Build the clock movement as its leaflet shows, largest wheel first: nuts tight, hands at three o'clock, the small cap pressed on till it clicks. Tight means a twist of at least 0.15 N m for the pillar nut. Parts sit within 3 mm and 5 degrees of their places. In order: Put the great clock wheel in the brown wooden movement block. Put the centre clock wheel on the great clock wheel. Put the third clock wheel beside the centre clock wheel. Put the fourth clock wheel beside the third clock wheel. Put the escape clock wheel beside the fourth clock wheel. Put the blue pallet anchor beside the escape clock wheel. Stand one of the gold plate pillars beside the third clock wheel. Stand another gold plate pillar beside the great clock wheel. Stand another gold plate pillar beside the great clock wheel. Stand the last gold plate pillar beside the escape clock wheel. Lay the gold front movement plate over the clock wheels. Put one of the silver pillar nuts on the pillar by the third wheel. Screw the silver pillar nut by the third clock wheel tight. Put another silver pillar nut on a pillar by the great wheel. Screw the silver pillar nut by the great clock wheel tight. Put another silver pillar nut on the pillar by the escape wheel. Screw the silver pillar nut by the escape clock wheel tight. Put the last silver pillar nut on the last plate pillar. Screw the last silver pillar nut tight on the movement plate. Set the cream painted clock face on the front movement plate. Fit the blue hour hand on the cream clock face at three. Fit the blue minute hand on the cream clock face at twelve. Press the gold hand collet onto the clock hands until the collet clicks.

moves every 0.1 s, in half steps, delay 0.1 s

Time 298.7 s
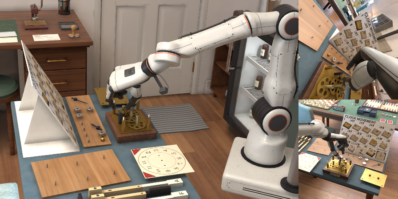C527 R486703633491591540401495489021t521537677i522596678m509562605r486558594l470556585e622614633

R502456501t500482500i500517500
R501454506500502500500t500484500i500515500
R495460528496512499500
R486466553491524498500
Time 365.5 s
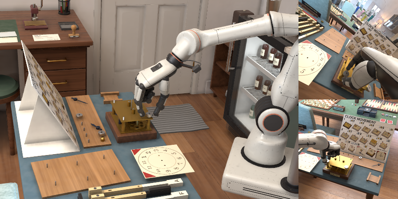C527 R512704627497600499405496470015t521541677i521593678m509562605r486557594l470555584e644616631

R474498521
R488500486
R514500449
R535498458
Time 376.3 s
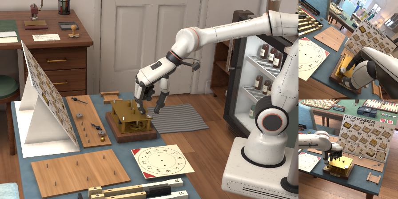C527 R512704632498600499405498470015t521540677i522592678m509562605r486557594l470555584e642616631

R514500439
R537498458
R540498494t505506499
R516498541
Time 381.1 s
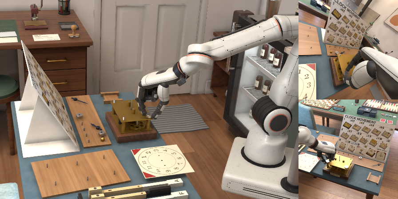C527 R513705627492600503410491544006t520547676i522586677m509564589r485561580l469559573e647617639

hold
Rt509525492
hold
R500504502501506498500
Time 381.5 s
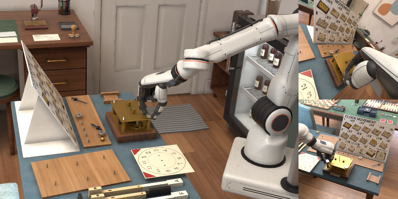C527 R512705627492600505420491559006t519547676i522586677m509564589r485561580l469559573e642616639

R500504500500530498500
R500504500500552500500
R500504500502540500500
Rt511525492
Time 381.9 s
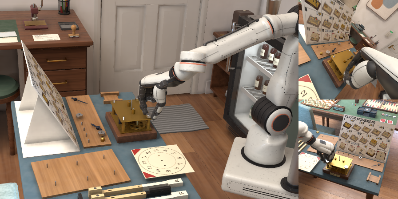C527 R512705627493600506433491573006t519547676i522586677m509564589r485561580l469559573e636615638

R500504502500504498500
hold
R502504501500506498500
R502504501500530498500
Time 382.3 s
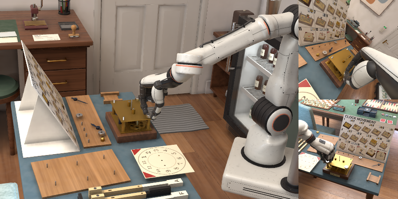C527 R512706627494600507438491578007t518547676i522586677m509564589r485561580l469559573e633615637

R500504500500552500500t513525492i503479493
R500504500500540500500
R500504500500518498500
R502504501
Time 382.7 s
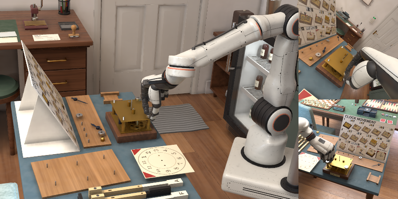C527 R512706627495600508458491590007t518547676i522586677m509564589r485561580l469559573e625614634

hold
R502504501500506498500t514526491
R502504501500530498500
R500504502500550500500
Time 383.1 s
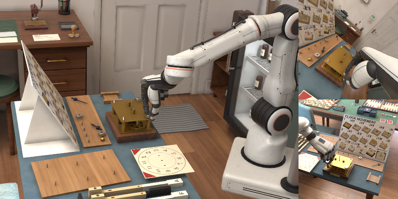C527 R512706627496600508461491591007t518547676i522586677m509564589r485561580l469559573e623614633

R498504499500536500500
R494504500500514498500t505525492i504477492
hold
hold
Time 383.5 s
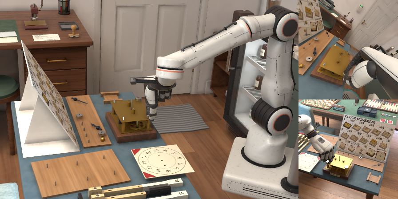C527 R513706627498600509483491598006t518547676i522586677m509564589r485561580l469559573e615615629

R496504501498528500500
R494504500498550500500
R496504499500536498500
R498504500500514498500t512524492
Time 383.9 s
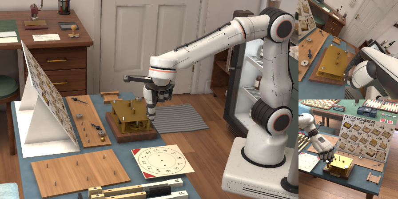C527 R513706627499600509502491600006t514548675i523586677m509564589r485561580l469559573e609616627

hold
Rt514524492
Rt511519495i502483494
Rt504506499i501494499
Rt500499500i500501500
Rt500499500
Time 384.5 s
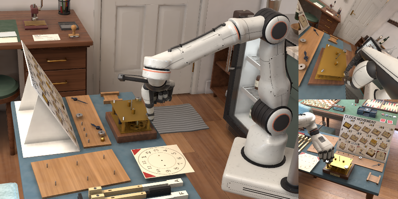C527 R512706627500600509508491599007t513547676i523586678m509564589r485561580l469559573e607617626

Rt501498500i500502500
Rt501498500i500502500
Rt501497500i500504500
hold
Ri500504501
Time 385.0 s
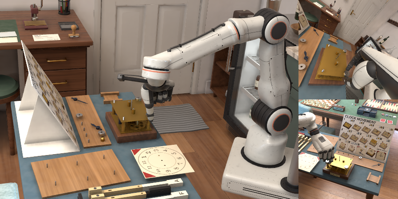C527 R512706627500600509508491599011t513544676i523588677m509564589r485561580l469559573e606617626

Ri499504501
hold
R500502502
R502500501498492499500i499504501
R503498503498456499500
R503496503498420500500
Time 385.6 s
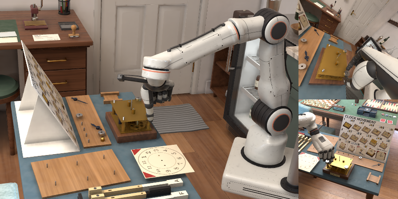C527 R512706627501600509506491599013t513543676i522591678m509564589r485561580l469559573e607617626

R505496503498404500500
R504496501499404502500
R504494501499408502500i501499500
R506494500499414502500t501499500i501498499m500499502r500499501l500499501
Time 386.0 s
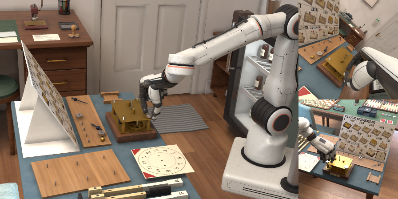C527 R512705627497600507444492583015t513543676i522594678m509564589r485561580l469559573e629614635

R505494503497424503500t502498500i500497499m500499505r500498503l501498503
R505494503497440503500t505498501i499499500m500498510r501496505l500499505
R502494501497454505500t505499501m500497507r500498508l501499504
R500496502499462504500t505500501m500500508l501498508
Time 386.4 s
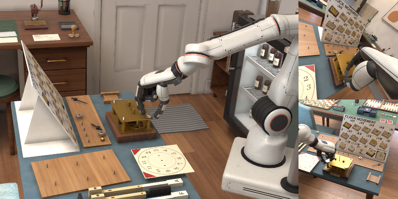C527 R513705627494600504409493540014t516541676i522592678m509562594r486558583l469557575e646617639

R501496504499464502500t503500500m499501507r500500504
R501498504498462500500m499502505r500500503l501499505
R500498502498464500500m500500503r500500503l500500503
R500496502499466502500m500500502r500500503
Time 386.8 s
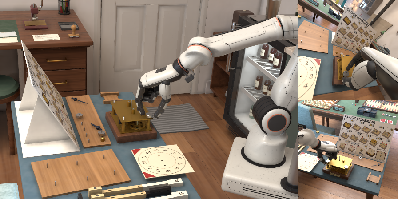C527 R513704627493600502402492516015t520541676i522592678m509561602r486557589l470555583e651618636

R500496502497468503500m500500502r500500503
R500496502496468501500
R499498502498466500500
R499498502498466500500
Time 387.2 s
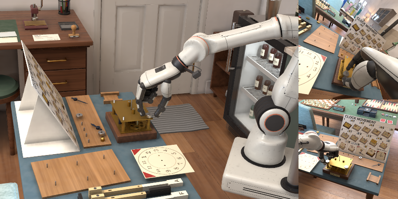C527 R513704627492600499401492487015t521541676i522592678m509561605r486557593l469555585e650618632

R499498502498476500500
R499498502498490500500
hold
hold
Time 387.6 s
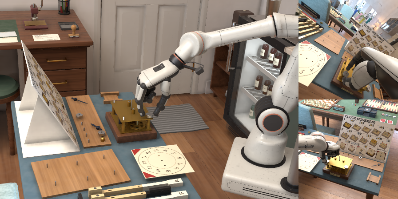C527 R513704627492600498405492470015t521541676i522592678m509561605r486557593l469555585e647617631

hold
R500502502
R502504501
hold
R500500500
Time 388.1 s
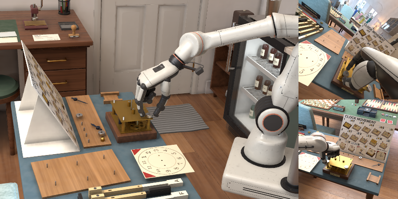C527 R513705627492600498405492470015t521541676i522592678m509561605r486557593l469555585e647617631

hold
hold
Rt501502500i500497500
Rt501504500i500495500
Ri500495500
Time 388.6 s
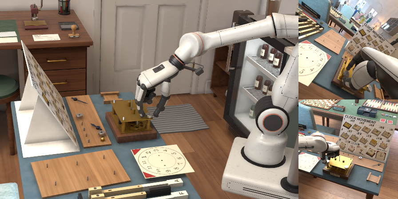C527 R513705627492600498405492470014t521541676i522592678m509561605r486557593l469555585e647617631

Rt500504500i500495500
Rt500499500i500498499
Rt500505499i501493498m500500499r500500499l501500499
Rt501511497i502487496m500500496r500500496l501501496
Rt501516496i502484495
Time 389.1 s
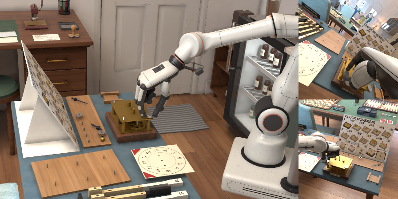C527 R512705627492600498405492470009t521544676i522588678m509562605r486557593l470555584e647617631

R502500501500502500500m500500495r500500496l501501496
R502500501500514500500t501515496i503484495m500500495r500500496l501501496
R502500501500526500500r500500496
R502502500500532500500t501514496m500500496r500501496l500501497
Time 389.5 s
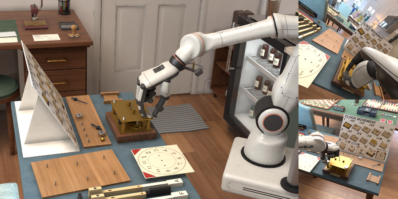C527 R512705627492600498403492477007t521546676i522587678m509562598r486557587l470557579e647617631

R502502500500532500500m500500496r500501496l500501497
R502502501502532500500
R502502501502532500500t504513496m500500496r499501496l500501497
R502502500502522501500t505513496m500500496l500501497
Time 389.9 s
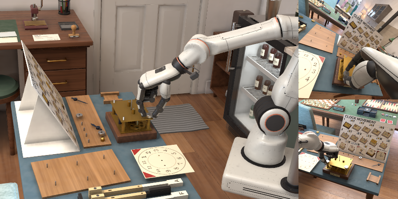C527 R513705627492600499400492502006t519547676i523586678m509562594r486558583l470558575e651618634

hold
R502500501t506513496i501485495m500501497r500502498
hold
R500500502500502498500t507514496i502483495m500502499r500502499l500500499
R502502501500512498500t507519494i503480493
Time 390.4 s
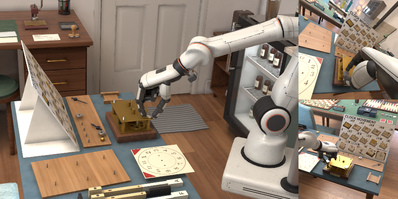C527 R513705627491600501401491508007t519547675i523586678m509563589r486560580l469559573e652618635

R502502501500526500500i503479493
R502504500500534500500
R502504500500538500500t507519494
R502504501502532500500
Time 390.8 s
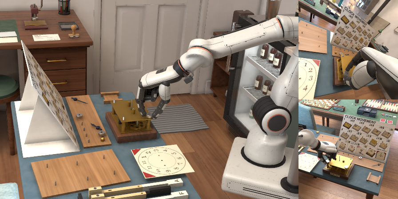C527 R512705627491600501403491523007t518547675i523586678m509564589r486560579l469559572e651618637

Rt510519495
hold
Rt512520494
hold
